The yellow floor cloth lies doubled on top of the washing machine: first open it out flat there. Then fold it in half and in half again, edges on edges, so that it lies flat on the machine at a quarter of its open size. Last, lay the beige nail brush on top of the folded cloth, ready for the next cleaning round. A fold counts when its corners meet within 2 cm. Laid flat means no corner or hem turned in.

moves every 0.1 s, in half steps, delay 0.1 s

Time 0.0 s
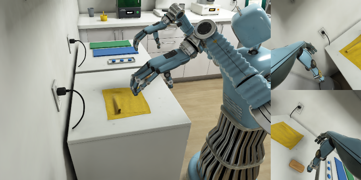C533 R519598512500600500402500479108t516523626i525655627m507655627r489656622l472656603e597596565 L517591391500600500598500521108t516477626i525345627m506345627r489344622l472344603e590577340

hold
Li499500500m500502500
Li497500500m499522502r499512503l500503502
Li494500500m498556492r499548501l502530515
Li493500500m500571471r501578477l507571508
Lm502557455r502572450l509585471
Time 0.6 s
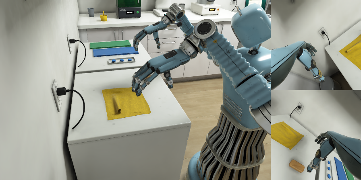C533 R519598512500600500402500479108t516523626i525655627m507655627r489656622l472656603e597596565 L517591391500600500598500521094t516477626i520345627m504389624r487380625l473366615e590577340

Lr502539452l504556447
Li499500500r501512474l502519460
Lt500501500m500502495r501502493l500501482
Lt500501499r501501498l501501494
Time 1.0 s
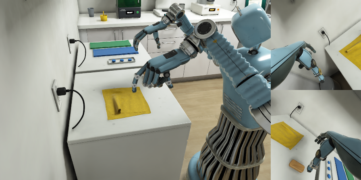C533 R519598512500600500402500479108t516523626i525655627m507655627r489656622l472656603e597596565 L517591392500600500598500521073t516477627i516345627m507431583r490437573l479439569e590577340

Lt500500499l501499496
Lt500499500l501500497
hold
Ri499500500m500498500
Ri497500500m499478502r500488503l500497502
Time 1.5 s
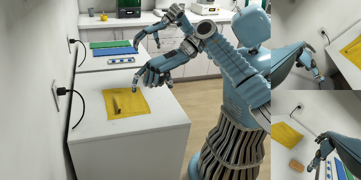C533 R519598512500600500402500479108t516523626i525655627m507655627r489656622l472656603e597596565 L517591392500600500598500520073t516477626i516345627m507431582r491437572l479439563e590577340

Ri494500500m498444492r499453501l502470515 Ll501500500
Ri493500500m500429471r500422477l507429508
Rm502443455r502428450l509415472
Rr502461454l504444448
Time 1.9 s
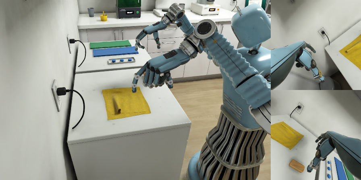C533 R519598512500600500402500479081t516523626i518655627m505586608r488587611l477598617e597596565 L517591392500600500598500520073t516477626i516345627m507431582r491437572l479439563e590577340

Ri499500500r502488475l502480460
Rt500499500m500498495r501498493l500498481
Rt500499499r500499497l501499493
Rt500500499r500500498l501501496
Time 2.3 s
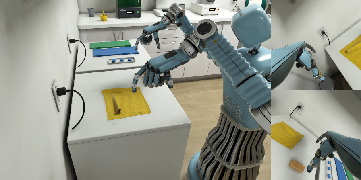C533 R519598512500600500402500479074t516522627i516655627m507569582r491563573l479561566e597596565 L517591392500600500598500521073t516477626i516345627m507431582r491437572l479439563e590577340

Rt500501500l501500498
Rt500501500i500498500 Lt500499500i500502500
R490518490499500509500t500506501i500488500 L498508496499502502500t500492501i500512500
R474548475496500519500t500509502i500488500 L493522493498508506500t500490502i500512500
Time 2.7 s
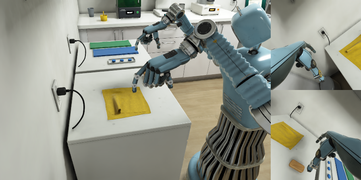C533 R518600511497600500402497479068t516525627i516651627m507569582r491563572l479561563e598598566 L517591391500600500598500520068t516475627i516350627m507431582r491437572l479439563e590577339

R462568459493500527500t500511500i500488500 L490532490499510509500t500489500i500512500
R458574452493500531500t500512500i500488500 L491534489500510507500t500488500i500512500
R457566443493500527500t500510499i500488500 L491534489500510507500t500490500i500512500
R452556433494500520500t500506500i500488500 L490534490499510509500t500494500i500512500
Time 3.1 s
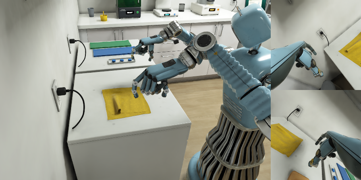C533 R508615501478597496405477480045t516540627i516633627m507569582r491563572l479561563e598607566 L514599389494600499599506512045t516461629i516367627m507431582r491437572l479439563e594583334

R452540425495500514500i500488500 L491534489499510509500t500496498i500512500
R454526429i500488500e428496470 L491532489500510507500t500496498i500512500
R456514430t500504499i500489500e408552453 L490530490502510508500t500491500i500512500
R451510420499498497500t500509500i500495500e395566434 L490530490502510508500t500488500i500511500
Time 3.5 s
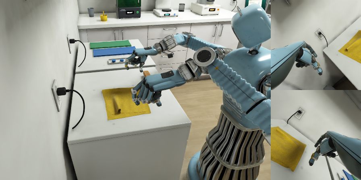C533 R497621485472596494406472481035t516542628i516618627m507569582r491563572l479561563e582608559 L511606387487599499599513504031t516454628i516382627m507431582r491437572l479439563e599588330

R448506410501498496500t500512500i500496500e393550419 L492530490500510507500t500488500i500505500
R449502406502500494500t500512500 L492528490500508507500t500488499i500504500
R451500410502500494500t500512499 L491524492500508507500t500488499
R458498424502500494500t499504500 L493522493501508506500t499493499i500501500
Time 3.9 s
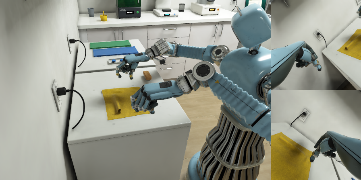C533 R485623465478597496405477480020t517556628i516614627m507570582r491563572l479561563e560616540 L509612385482598500598518497013t517440627i516389627m507430582r491437572l479439563e603592328

R468500444501500496500i500497500m500499498r500500498l501500498 L495520494501506506500t499499500i500504500m500501498r500500498l501500499
R484500470t499505499i499500500m500499500r499500500l501500499 L498512496t499495499i500501500m500501500r500499500l501500500
Rt499504499i500501500r500500501 Lt499498500i500501500
Rt499505499r500500501 Lt499497500i500502500m501501497r499500497l500500498
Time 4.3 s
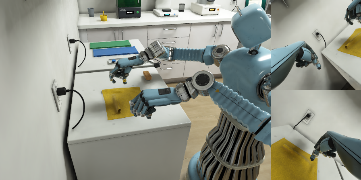C533 R481623457480598496404480480015t517561627i516614627m507570582r491563571l479561563e554617532 L508615384480598501598521495008t517435627i516390627m507430581r491437571l480439563e605594326

Rt499500500i500499500 Lt499499500i500501500m500501500r499500500l501500500
Rt499500500i500497500m501499497r500500497l501500498 Lt499498500i500502500m500501498r500500498l501500498
Rt499501500i500499500m500499500r499500500l501500500 Lt499497499i500498500m500500501r500500502l501500501
R500506478501500496500 L502498501i500501499m501501499r500499500l501500500
R502520445502500490500t499501500i500503500m500499500r500500501 Li500499500m500500501r500500502l500500502
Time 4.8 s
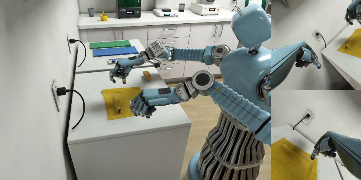C533 R481623457480598496404480480013t517561627i516612627m507569581r490563571l480561562e553617530 L508615384480598501598520495007t517434627i516391627m507430581r491437571l480439562e605594327

R503528419504500483500t499500500i500504500 L500500500500502500500t499499500i500499500
R504532410504500481500t499499500i500504500 Lm500501501
R506538411504500483500 Ll501500500
R503544419504500483500e478502424
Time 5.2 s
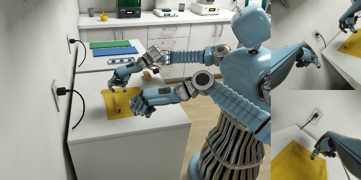C533 R482630440493600498402493480016t517561627i516617627m506569582r491563571l480560563e545618512 L508615384480598501598520494006t517433627i516390627m507430581r491437572l479439563e605594326

R499550441502500490500e489508449 L500500500t500499499
R497554473501500496500
R496540495 Lt500499500
R497518501 Lm499500500
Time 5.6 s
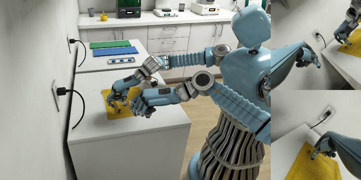C533 R482641429500600501402501480016t517560627i516617627m506569582r491563571l480560563e544621504 L508615384480598501598520494005t517432626i516390627m507431581r491437572l479439563e605594326

hold
hold
R502498501
hold
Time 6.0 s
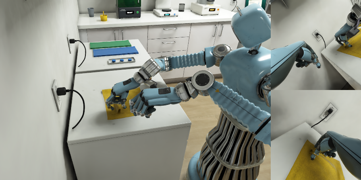C533 R481642429500600500402500480016t517560627i516617627m506569582r491563571l480560563e544621505 L508615384480598501598520494006t517433627i517390627m506430581r491437572l479439563e605594326

hold
R502498501
Lt499499500m501501500
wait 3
R500504500
R500508500 Lt500500499
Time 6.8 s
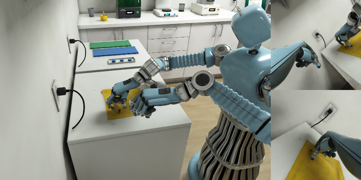C533 R482642429500600500402500480016t517560627i516617627m506569582r491563571l480560563e544622505 L508615384480598501598520494006t517432627i516390627m507431581r491437572l479439563e605594326

R500510500
R502510501
R502512501
R500512500
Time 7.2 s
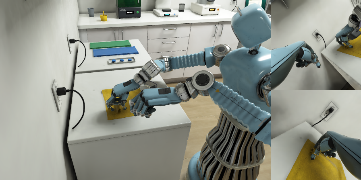C533 R482645429500600500402500480016t517560627i516617627m506569582r491563571l480560563e544623505 L508615384480598501598520494005t518432626i516390627m507431581r491437572l479439563e605594326

R500510500
R502510501 Lm499500500
R502510501
R502514501
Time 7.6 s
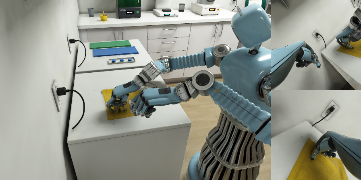C533 R481646429499600500402499480016t517560627i516617627m506569582r491563571l480560563e545624505 L508615384479598501598521494005t518432626i516390627m506430581r491437572l479439563e605594326

R500500500500500500500t499501500
Lt499501500
hold
Lm501501500
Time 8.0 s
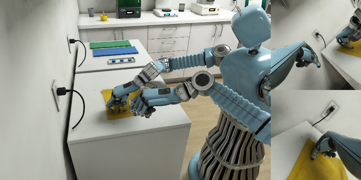C533 R481646429500600500402500480016t517561627i516617627m506569582r491563571l480560563e545624505 L508615384480598501598520494006t517432626i517390627m506430581r491437572l479439563e605594326

Lt499500500
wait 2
R502496501t499501499
R502492501i500500501
R500490500
